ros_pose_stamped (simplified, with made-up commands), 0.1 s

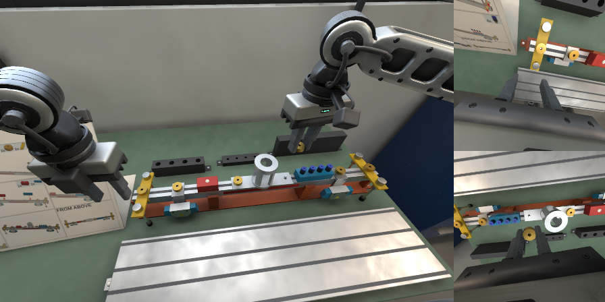R 384 -208 231, 0 1 -100, -12 99 1, 23. L 330 199 193, 0 0 -100, -4 -100 0, 46. Base. Head -7 46. Camera 120 -9 507, 69 -8 -72, -12 -99 0
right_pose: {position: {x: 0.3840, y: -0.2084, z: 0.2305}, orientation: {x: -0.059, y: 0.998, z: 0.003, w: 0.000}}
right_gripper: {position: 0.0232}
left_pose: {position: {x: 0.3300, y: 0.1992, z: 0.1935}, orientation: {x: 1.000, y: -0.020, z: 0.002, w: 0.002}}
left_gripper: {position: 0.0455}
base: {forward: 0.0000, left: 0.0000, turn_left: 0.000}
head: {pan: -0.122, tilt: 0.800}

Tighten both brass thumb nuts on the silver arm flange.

right_pose: {position: {x: 0.3879, y: -0.2114, z: 0.1822}, orientation: {x: -0.224, y: 0.975, z: 0.003, w: 0.000}}
right_gripper: {position: 0.0010}
left_pose: {position: {x: 0.3284, y: 0.2078, z: 0.1944}, orientation: {x: 1.000, y: -0.001, z: -0.002, w: -0.002}}
base: {forward: -0.0001, left: 0.0000, turn_left: 0.000}
